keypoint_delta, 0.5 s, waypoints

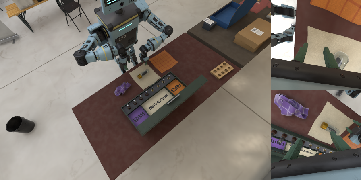R -156 967 755, 16 99 -6, 20 3 98, 81. L -3 1183 941, -1 100 -1, 61 0 -79, 45. Base. Camera 2036, -8 89 45, 100 9 0

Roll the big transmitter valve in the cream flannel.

R510564525513506528453500506 L496508503505500499500500506 B500500500
